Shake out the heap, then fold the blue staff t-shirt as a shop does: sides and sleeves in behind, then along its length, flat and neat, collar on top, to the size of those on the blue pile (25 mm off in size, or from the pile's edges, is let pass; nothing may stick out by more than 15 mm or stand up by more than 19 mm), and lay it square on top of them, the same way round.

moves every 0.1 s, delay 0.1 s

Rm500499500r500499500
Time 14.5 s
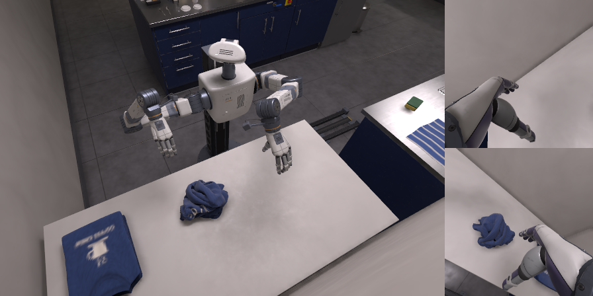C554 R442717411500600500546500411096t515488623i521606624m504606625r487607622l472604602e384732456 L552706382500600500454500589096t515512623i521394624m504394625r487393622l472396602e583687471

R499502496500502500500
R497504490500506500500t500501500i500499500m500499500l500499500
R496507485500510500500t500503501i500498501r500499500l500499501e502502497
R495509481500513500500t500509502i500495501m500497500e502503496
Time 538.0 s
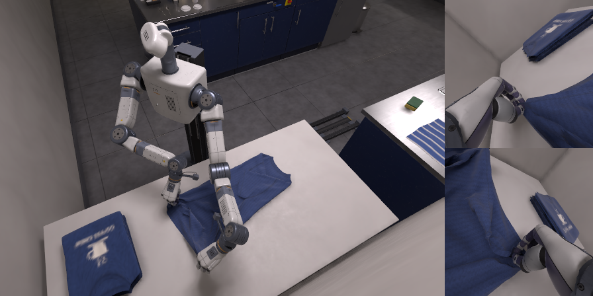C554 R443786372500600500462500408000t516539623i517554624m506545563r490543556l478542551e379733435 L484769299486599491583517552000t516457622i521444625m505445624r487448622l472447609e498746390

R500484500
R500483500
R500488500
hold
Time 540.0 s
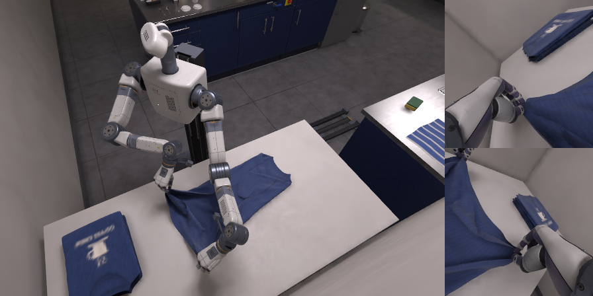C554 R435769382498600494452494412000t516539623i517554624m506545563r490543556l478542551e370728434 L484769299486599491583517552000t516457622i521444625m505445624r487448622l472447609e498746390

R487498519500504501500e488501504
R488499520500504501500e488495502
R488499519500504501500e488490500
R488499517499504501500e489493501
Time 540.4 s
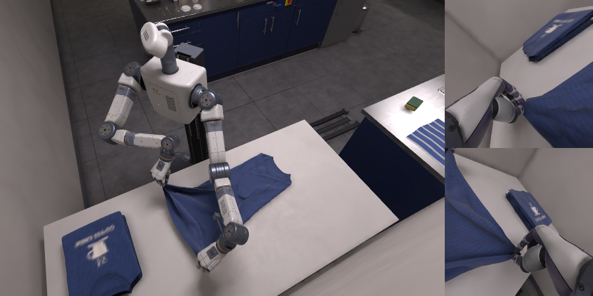C554 R429768389496600493447492415000t516539623i517554624m506545563r490543556l478542551e365729436 L484769299486599491583517552000t516457622i521444625m505445624r487448622l472447609e498746390

R490500516499504501500e491498502
R492500513
R495500508
R498500503501501500500
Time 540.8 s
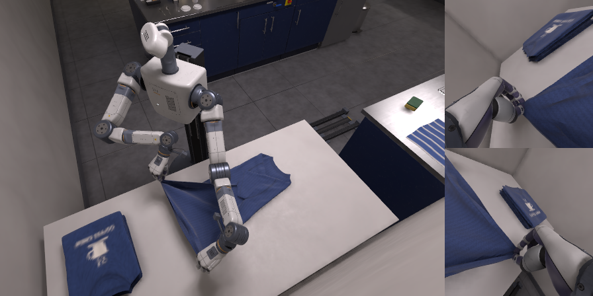C554 R425768395495600492444491418000t516539623i517554624m506545563r490543556l478542551e361727436 L484769299486599491583517552000t516457622i521444625m505445624r487448622l472447609e498746390

hold
hold
hold
hold
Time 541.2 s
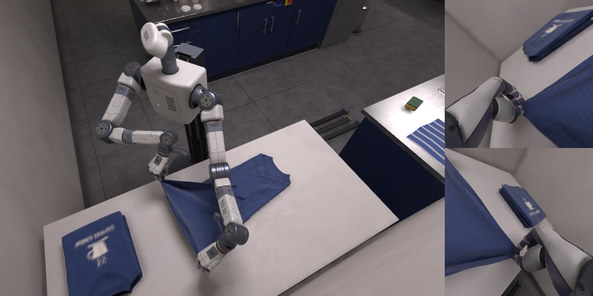C554 R425768395495600493443491418000t516539623i517554624m506545563r490543556l478542551e361727437 L484769299486599491583517552000t516457622i521444625m505445624r487448622l472447609e498746390

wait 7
R498504499 L500504498
R496509497 L501508495
R495513496 L501511494
R496513495 L500511493
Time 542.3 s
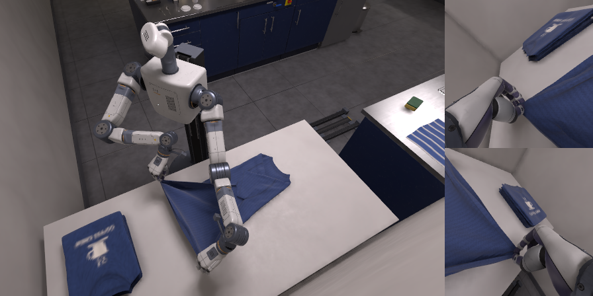C554 R425769395495600493443491418000t516539623i517554624m506545563r490543556l478542551e360728437 L484770299486599491584517552000t516457622i521444625m505445624r487448622l472447609e498746390

R496513494 L500511493500499499500
R495513493501500499500 L500511493
R495513492 L499512494
R495513492 L498512494
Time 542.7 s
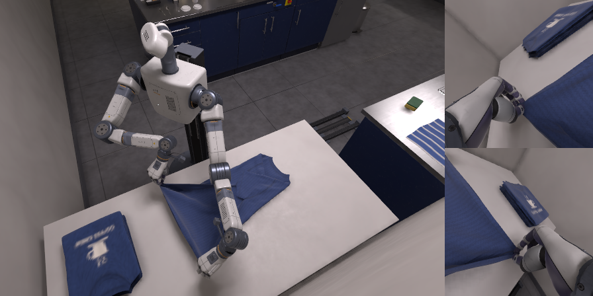C554 R423775393496600493443492418000t516539623i517554624m506545563r490543556l478542551e359730438 L484775296486599491583516553000t516457622i521444625m505445624r487448622l472447609e498744388

R496511491 L498510495501500499500
R496509491501500500500 L497508495
R496507490 L497507496
R497505489501500499500 L496505497
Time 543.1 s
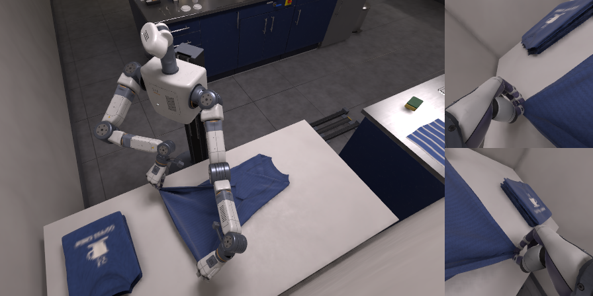C554 R421779389496600495443493418000t516539623i517554624m506545563r490543556l478542551e358732439 L483779294487599492583515553000t516457622i521444625m505445624r487448622l472447609e498741387

R498502489 L496503497500500499500
R498500489501500499500e500495498 L495501498
R498498488 L495499499501500499500
R499497487501500499500 L494498501501500499500
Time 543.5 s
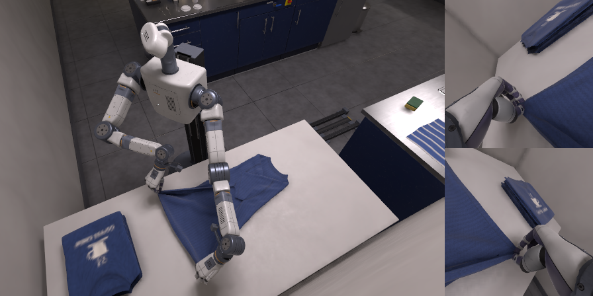C554 R420781385497600496443495418000t516539623i517554624m506545563r490543556l478542551e359731439 L482781292488599492583514553000t516457622i521444625m505445624r487448622l472447609e497740386

R500496487501500499500 L493497502501500498500
R500495487501500499500 L492496504
R501493488501500499500 L492494505501500499500
R501492488501500499500 L492494506501500499500
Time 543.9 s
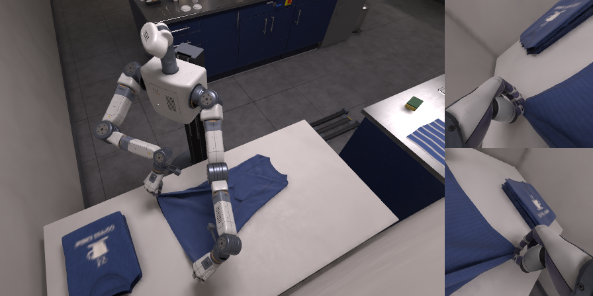C554 R420779379498600498443497418000t516539623i517554624m506545563r490543556l478542551e360729438 L479780293490599493584512553000t516457622i521444625m505445624r487448622l472447609e496741386

R502491488 L492493506501500499500
R502491489501500499500 L492493506501500499500
R502491490 L493493506
R501492492 L494494505501500499500
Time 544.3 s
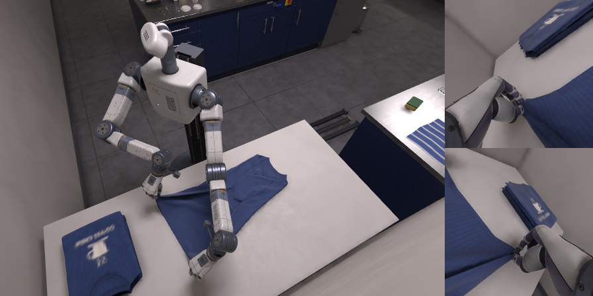C554 R421776375499600499443499418000t516539623i517554624m506545563r490543556l478542551e362727436 L476777296491599495584510554000t516457622i521444625m505445624r487448622l472447609e494743388

R501495495 L496496503
hold
hold
hold
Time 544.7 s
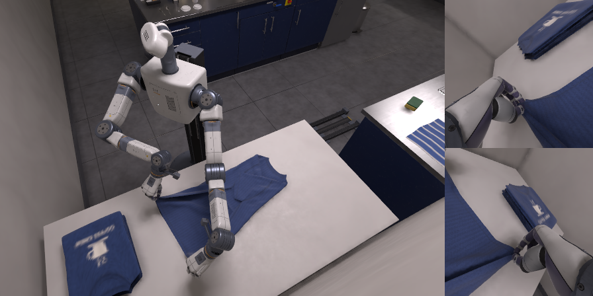C554 R422774373500600499443499418000t516539623i517554624m506545563r490543556l478542551e363726435 L474775297492600496584509554000t516457622i521444625m505445624r487448622l472447609e493744388

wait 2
R500499496500499499500
R501498492499499498500
R502497489499499497500
R503498488498499497500
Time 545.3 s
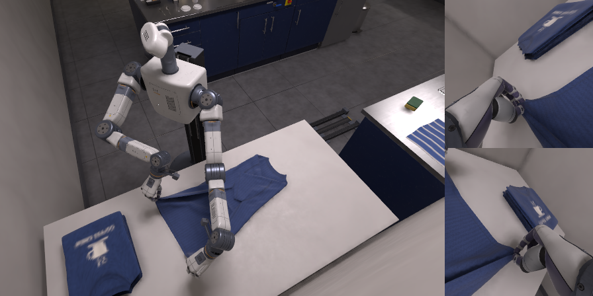C554 R422773371501600499444500417000t516539623i517554624m506545563r490543556l478542551e363726435 L474775297492600495584509554000t516457622i521444625m505445624r487448622l472447609e493744388

R503498487498499497500
R504498486497499497500e502496498
R504499486497499496500
R505500485497499496500
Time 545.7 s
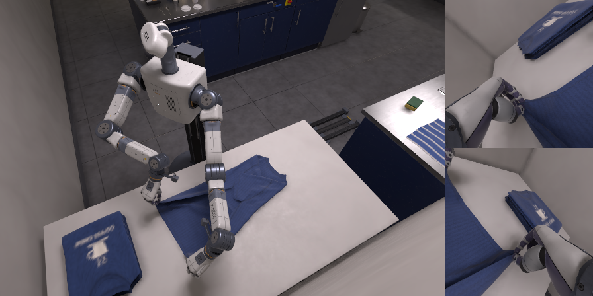C554 R424772365506600496445500416000t516539623i517554624m506545563r490543556l478542551e365725435 L474775297492600495584509554000t516457622i521444625m505445624r487448622l472447609e493744388

R506500485498498496500
R507501485498498496500
R507503485497499496500
R508505484497499496500
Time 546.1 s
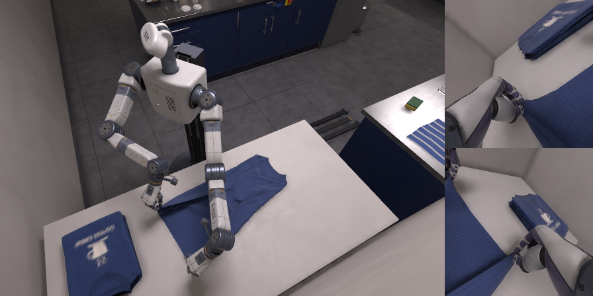C554 R426773359512599494447501415000t516539623i517554624m506545563r490543556l478542551e367725434 L474775297492600495584509554000t516457622i521444625m505445624r487448622l472447609e493744388

R508506484497499496500
R507508484497499496500
R507510485497499496500
R507511486497499496500
